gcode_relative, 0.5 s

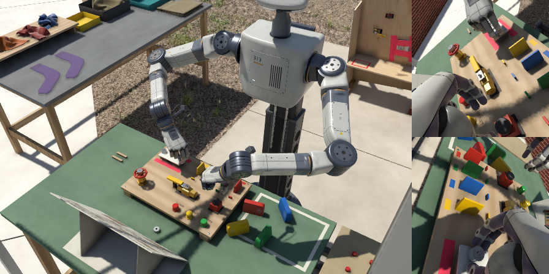R 434 -227 924, 0 -2 -100, 35 94 -2, 24, tips 15 28 124, 24 66 125, 6 67 125, -10 41 60, -22 40 54. L 551 30 992, 0 -1 -100, 0 100 -1, 41, tips 15 -19 124, 24 -75 126, 7 -74 125, -10 -40 66, -22 -39 60. Base. Camera 1294 532 2013, -61 -44 -65, -57 82 -3

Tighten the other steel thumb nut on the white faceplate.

T1 G91 G1 X2.1 Y1.0 Z-0.7 A0.4 B0.1 C54.8 S24.7
T1 M100 (thumb) -0.5 -1.6 0.0
T1 M100 (index) -1.0 -0.2 0.0
T1 M100 (ring) 0.1 -0.8 3.3
T1 M100 (little) -0.3 0.3 2.8
T2 G91 G1 X0.0 Y0.0 Z0.0 A0.0 B0.0 C0.0 S40.8
